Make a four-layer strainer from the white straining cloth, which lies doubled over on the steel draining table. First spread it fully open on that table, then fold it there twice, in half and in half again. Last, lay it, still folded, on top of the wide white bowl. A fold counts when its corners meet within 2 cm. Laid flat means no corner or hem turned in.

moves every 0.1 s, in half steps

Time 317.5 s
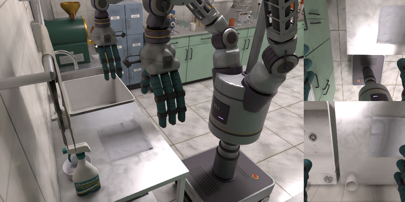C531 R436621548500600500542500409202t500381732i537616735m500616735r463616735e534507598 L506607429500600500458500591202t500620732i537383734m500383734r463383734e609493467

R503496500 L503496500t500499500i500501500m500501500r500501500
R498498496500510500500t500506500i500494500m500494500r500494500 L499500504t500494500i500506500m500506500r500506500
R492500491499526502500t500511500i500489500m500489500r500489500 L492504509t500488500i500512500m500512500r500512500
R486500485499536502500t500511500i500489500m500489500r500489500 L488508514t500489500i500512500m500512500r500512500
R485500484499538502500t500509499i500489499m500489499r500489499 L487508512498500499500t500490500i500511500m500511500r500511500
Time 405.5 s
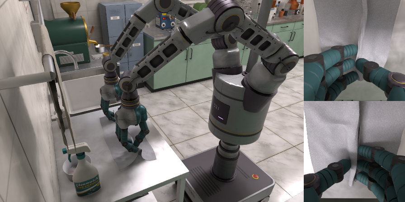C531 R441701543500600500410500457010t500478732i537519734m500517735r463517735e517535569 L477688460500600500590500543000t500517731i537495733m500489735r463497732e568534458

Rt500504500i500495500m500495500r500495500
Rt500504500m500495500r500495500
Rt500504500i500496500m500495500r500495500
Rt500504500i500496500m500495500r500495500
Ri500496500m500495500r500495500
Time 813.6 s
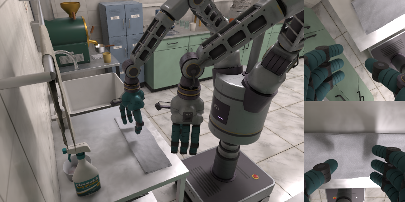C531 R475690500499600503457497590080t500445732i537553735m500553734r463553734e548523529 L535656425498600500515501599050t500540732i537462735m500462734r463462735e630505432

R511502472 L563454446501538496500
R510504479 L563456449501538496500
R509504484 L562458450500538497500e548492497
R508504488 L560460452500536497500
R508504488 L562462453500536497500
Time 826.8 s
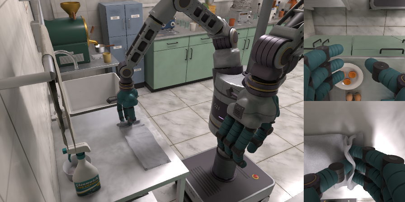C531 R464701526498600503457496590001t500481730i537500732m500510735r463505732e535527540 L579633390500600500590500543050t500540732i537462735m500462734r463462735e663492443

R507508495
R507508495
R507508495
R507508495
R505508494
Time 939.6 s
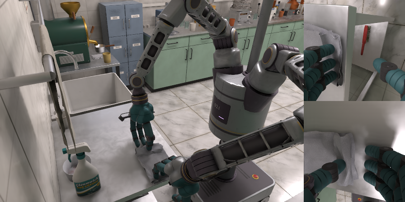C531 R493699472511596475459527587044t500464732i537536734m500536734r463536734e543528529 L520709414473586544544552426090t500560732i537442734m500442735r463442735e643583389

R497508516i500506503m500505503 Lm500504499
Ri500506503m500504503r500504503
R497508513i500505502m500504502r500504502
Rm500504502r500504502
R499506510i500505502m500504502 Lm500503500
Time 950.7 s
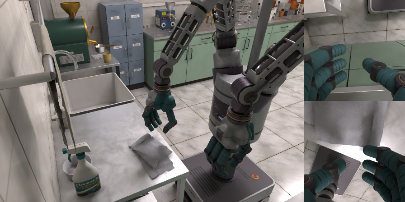C531 R513685487499600504424497565039t500465732i537532735m500532735r463532735e576511520 L579674412500600500593500538038t500534732i537469735m500468734r463469735e655505426

R523518422497532503500 L516498506500470500500i500499500r500499500
R523516422497534503500 L515498507500468500500
R523516427497532503500 L515498507500470500500
R514508454497520503500 L509498505500482500500
hold
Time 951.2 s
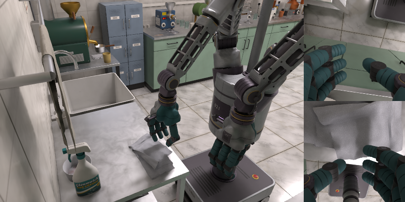C531 R518689470498600505444495582038t500465732i537532735m500532735r463532735e586521506 L582675412500600500582501558038t500535732i537468735m500468734r463468735e655503429

hold
L500494506
hold
R502498501 L502496501
hold
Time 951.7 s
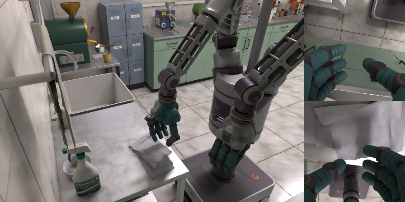C531 R518689470497600503443496582038t500465732i537532735m500532735r463532735e586521507 L582675412500600500582500557038t500535732i537468735m500468734r463468735e655503429

hold
L502496501
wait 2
R502498501
R502506501
R500522503
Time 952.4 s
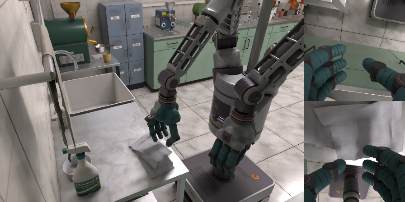C531 R518690470497600503443496582038t500465732i537532735m500532735r463532735e585521506 L582675412500600500582500557038t500535732i537468735m500468734r463468735e655503429

R502532504
R502532504
R502526501
R503522503
R502520504
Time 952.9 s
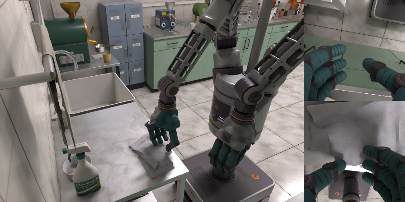C531 R518699470498600504443496582038t500465732i537532735m500532735r463532735e582526504 L582675412500600500582500557038t500535732i537468735m500468734r463468735e655503429

R502518504
R500514503
R499512504
R499514504500500500500
Rt500498501
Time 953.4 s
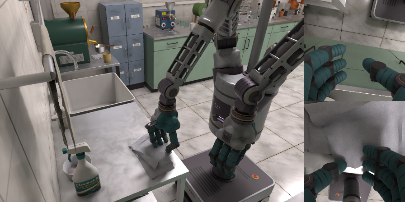C531 R518701469498600502443497582037t500467731i537531734m500532735r463532735e580527504 L582674412500600500582500557038t500535732i537468735m500468734r463468735e655503428

hold
hold
R502512504t500500501i500498500m500497500r500497500
Rt500503501i500496500m500495500r500495500
R499510507m500495500r500495500
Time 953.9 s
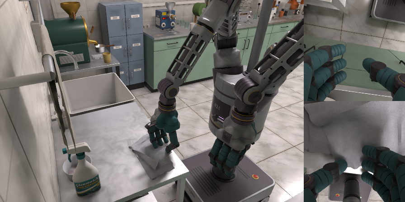C531 R518701469498600502443497582031t500469731i537529734m500529735r463529735e580527504 L582675412500600500582500557038t500535732i537468735m500468734r463468735e655503428

R499510510t500503501i500496501m500495500r500495500
R498510511t500503501i500497501m500495500r500495500
R498510511t500503501i500497501m500495500r500495500
R498510511t500503501i500496501m500495500r500495500
R498510511t500503501i500496501m500495500r500495500
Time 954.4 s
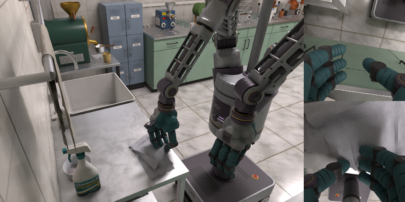C531 R517701471497600502443497582018t500475731i537522734m500521735r463522735e579527504 L582675412500600500582500557038t500535732i537468735m500468734r463468735e655503428

R498510511t500503501i500496501m500495500r500495500
R498510511t500503501i500496501m500495500r500495500
R498510511t500503501i500496501m500495500r500495500
R498510511t500503501i500496501m500495500r500495500
R498510511t500503501i500496501m500495500r500495500
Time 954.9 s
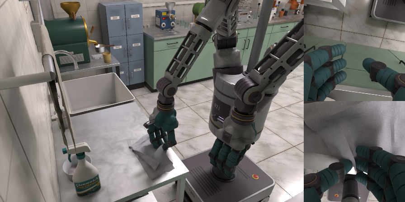C531 R516701472497600502443497582005t500481731i537515734m500514735r463514735e579526505 L582675412500600500582500557038t500535732i537468735m500468734r463468735e655503428

R498510511t500503501i500496501m500495500r500495500
R498510511t500503501i500496501m500495500r500495500
R498510511t500499501i500496501m500495500r500495500
Rt500498501i500496501m500494500r500494500
Rt500498500i500496500m500499499
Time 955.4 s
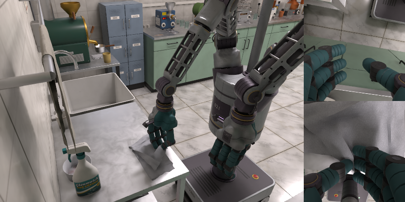C531 R515701473497600502443497582000t500482732i537507734m500510736r463507735e578526506 L582675412500600500582500557038t500535732i537468735m500468734r463468735e655503428

Rt500503499i500500499m500497498r500499499
Rt500508498i500499499m500495498r500499498
R503506505t500511497i500498499m500493498r500497498
R502502507
R502492507m500492497
R502482507
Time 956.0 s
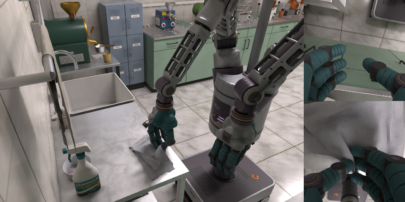C531 R515700474498600503443497582000t500484732i537504733m500512736r463503733e578526506 L582675412500600500582500557038t500535732i537468735m500468734r463468735e655503429

R502468504t500509496
R502458501m500491497
R502450501
R502448501
R500464503
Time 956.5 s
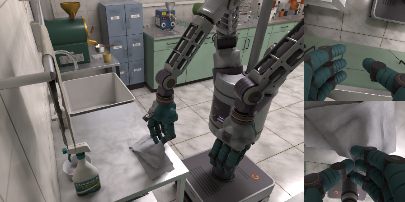C531 R515690474497600502443496582000t500485731i537504733m500512736r463502733e582520509 L582675412500600500582500557038t500535732i537468735m500468734r463468735e655503429

hold
hold
hold
hold
hold
hold
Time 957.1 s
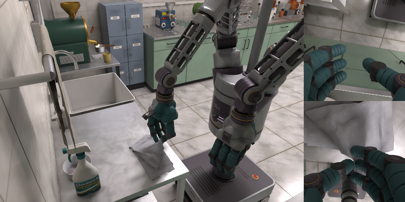C531 R515689474498600503443496582000t500485731i537504733m500512736r463502733e583519509 L582675412500600500582500557038t500535732i537468735m500468734r463468735e655503429

hold
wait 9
R499494504500498500500 L496496505500498500500
R491476516498490499500 L478498507499490502500
R484458528498482499500 L458498511495482503500
R479450537497478497500 L446498517493478502500
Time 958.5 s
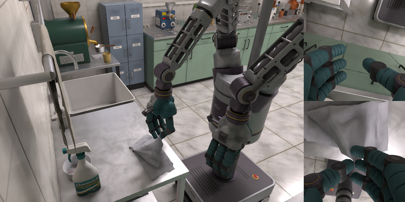C531 R513683477498600502435497576000t500485731i537504733m500512736r463502733e581516513 L576675413499600498576502565038t500535732i537468735m500468734r463468735e652504428

R479452537498478496500 L443498517493478502500
R480456535500480497500 L442500515493480505500
R481456531500480497500e488480529 L443502517493482505500e458518490
R482460532500480497500e488482529 L443504517493480505500
R482462532500480497500e484484531 L442504518493480505500
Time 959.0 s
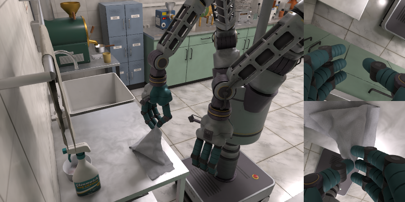C531 R507673485500600500422500562000t500485731i537504733m500513736r463502733e577507524 L561677417498600493562507578038t500535732i537468735m500468734r463468735e641507427

R482466532501482498500e484484528 L438504520493482505500
R484468531501484498500e483486525 L438504520495484506500
R485470529500484500500e486488522 L438508520493484508500
R485472529500482500500e487490524 L439514521493484508500
R486474528500482500500e487492521 L435516523493486508500
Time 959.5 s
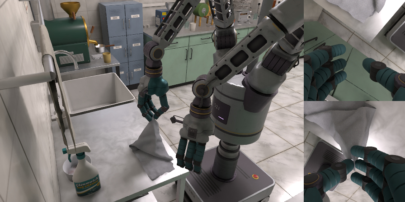C531 R503665493500600499413500548000t500485731i537504733m500513736r463502733e573501534 L544680422496599487548513587038t500535732i537468735m500468734r463468735e626511427

R485474527501484498500e486494519 L435520523492486506500
R485476527503486500500e487496518 L432522523492486506500
R486478528503486500500m500490496e488496516 L432526523495486506500
R489480528500486500500 L431528525495488506500
R490484523500488500500 L435526523493488508500
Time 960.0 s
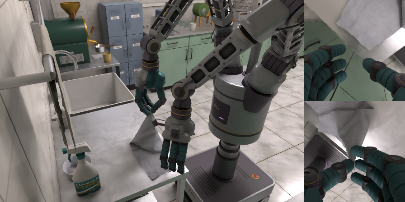C531 R499660499500600499407500536000t500485731i537504733m500513736r463502733e571498541 L526688427495598482536518592038t500534732i537468735m500468734r463468735e608519428

R494490516 L460516518
L488502508
hold
hold
R500496503502498501500
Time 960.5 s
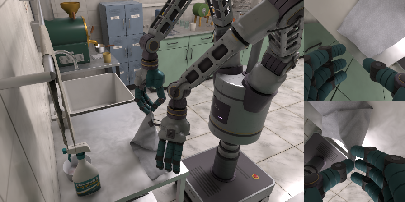C531 R499660501500600500406500535000t500485731i537504733m500513736r463502733e571497543 L523689429493598480533521592038t500534732i537468735m500468734r463468735e603521430

L500498503
R500498503500500500500 L499498504
L499498504
hold
hold
L500512503
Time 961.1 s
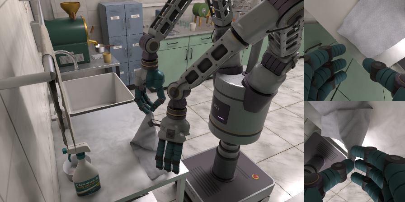C531 R499660501500600500406500534000t500485731i537504733m500513736r463502733e571497542 L522689429493598481533521592038t500534732i537468735m500468734r463468735e603521430

L500528503
L502536501
L502530501
L502524504
L502518504
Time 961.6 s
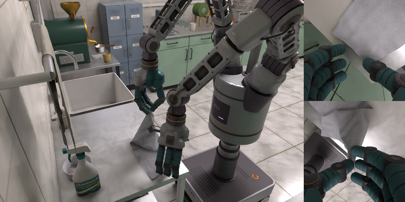C531 R498660501500600500406500534000t500485731i537504733m500513736r463502733e571497542 L522698429493598481533520592038t500534732i537468735m500468734r463468735e598526429

L502516501
R502496501 L502514501
L502512501t500502500
L501512498
R496496505500496500500 Lt500505502
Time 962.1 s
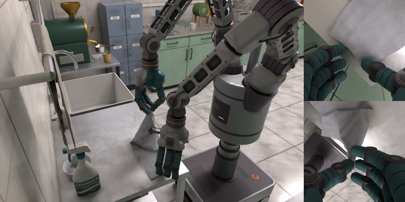C531 R499660501500600500406500534000t500485731i537504733m500513736r463502733e571497542 L522700429493598481534520592033t500530730i537468735m500468734r463468735e597528428

R495490509500492500500 L501510498t500506502
R492484512498488499500 Lt500507503
R490480515498484499500 Lt500508503
R484476521500480500500 Lt500509504
R485472524500476500500 Lt500510504
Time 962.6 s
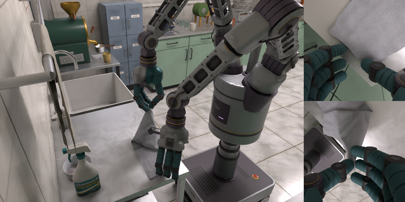C531 R496656503500600500402500522000t500485731i537504733m500513736r463502733e569496547 L522700429493598482534519592033t500530730i537468735m500468734r463468735e597528428

R482468527500472500500 Lt500511504
R478466529500468500500 L503510500t500511504
R475464532501466498500 Lt500512504
R475462534501464498500 Lt500513504
R475460534500462500500
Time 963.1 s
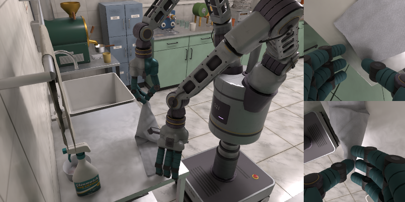C531 R490648511500600500400500492000t500485731i537504733m500513736r463502733e566492558 L522700429493598482534519592035t500532731i537468735m500468734r463468735e597528428

R475460534500464500500 Lt500513505
R474460533500464500500 Lt500514505
R474462533501464498500
R474460533501464498500 Lt500514505
R478464531501466498500 Lt500514504
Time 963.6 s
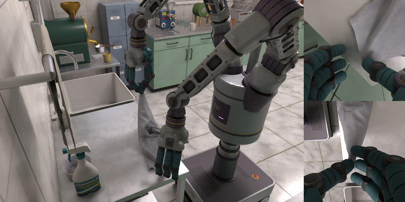C531 R484638519500600500409500459000t500485731i537504733m500513736r463502733e563490570 L522700429493598482534519592036t500533732i537468735m500468734r463468735e598528428

R486476519500478500500 Lt500515504
hold
Lt500515504
hold
Lt500515504
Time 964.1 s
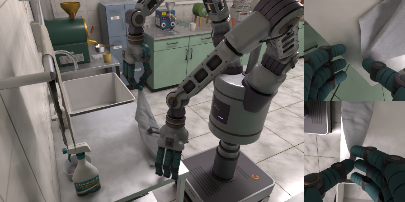C531 R482635522500600500413500450000t500485731i537504733m500513736r463502733e563489573 L522700429493598482534519592037t500533732i537468735m500468734r463468735e598528428

R500496503 Lt500516504
hold
hold
hold
hold
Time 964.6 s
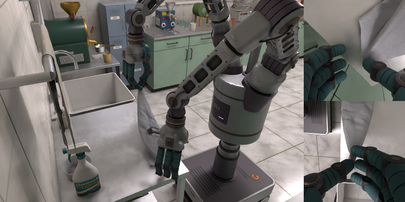C531 R482635522500600500413500450000t500485731i537504733m500513736r463502733e563489573 L522700429493598482534519592037t500534732i537468735m500468734r463468735e598528428

hold
hold
hold
Lt500515503
Lt500514503
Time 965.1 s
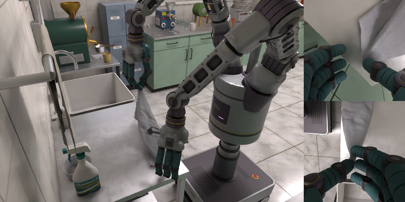C531 R482635522500600500413500450000t500485731i537504733m500513736r463502733e563489573 L522700429493598482534519592038t500534732i537468735m500468734r463468735e598528428

hold
hold
hold
Lt500513504
hold
